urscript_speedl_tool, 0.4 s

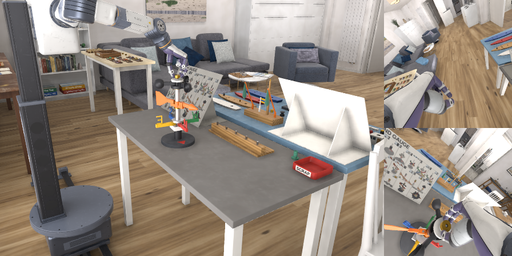R -64 280 1382, 0 100 -1, 89 1 46, 21, tips 15 29 124, 24 65 125, 6 64 126, -10 42 56, -22 42 51. L -536 86 2115, 11 99 -9, -62 0 -78, 0, tips 15 -38 125, 16 -56 126, 6 -44 74, -10 -40 66, -22 -39 59. Base. Camera 598, 0 36 93, 100 0 0

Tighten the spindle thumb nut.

speedl(in_tool([0.000, 0.002, -0.002, -0.02, 0.01, 0.86]), a=5) # right
rq_move(238) # right
set_thumb([0.000, 0.000, 0.000]) # right
set_index([0.000, 0.000, 0.000]) # right
set_middle([0.000, 0.000, 0.000]) # right
set_ring([0.000, 0.000, 0.000]) # right
set_little([0.000, 0.000, 0.000]) # right
speedl(in_tool([0.000, 0.000, 0.000, 0.00, 0.00, 0.00]), a=5) # left
rq_move(254) # left
set_thumb([0.000, 0.000, 0.000]) # left
set_index([0.000, 0.000, 0.000]) # left
set_middle([0.000, 0.000, 0.000]) # left
set_ring([0.000, 0.000, 0.000]) # left
set_little([0.000, 0.000, 0.000]) # left
set_base([0.000, 0.000, 0.000])
